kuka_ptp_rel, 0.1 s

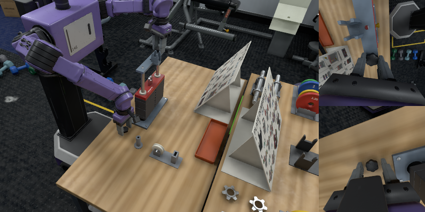R joints 117 28 31 103 -56 -51 -107, 481 -193 758, 0 0 -100, 12 99 0, 50. L joints 97 20 111 80 -25 -151 -165, 520 64 1077, 0 0 -100, -94 33 0, 32. Torso joints 690. Base. Camera 923 -804 1631, -29 66 -69, 90 44 5

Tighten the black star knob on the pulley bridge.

L: GRIP(46.5)
